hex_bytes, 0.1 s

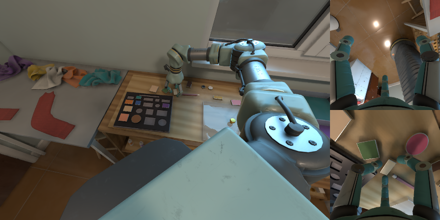R 55 571 552, 0 100 0, 100 0 8, 47, tips 0 -16 146, 34 20 147, -34 20 147. L -646 257 -24, 0 100 0, 20 0 98, 142, tips 0 82 147, 71 -41 147, -71 -41 147. Base. Head -34 54. Camera 599, 0 81 58, 100 0 0

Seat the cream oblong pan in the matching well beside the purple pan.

800800800800800800AB7800800800800800800800800800800800800800800800000800800800800800800800800800800800800800800
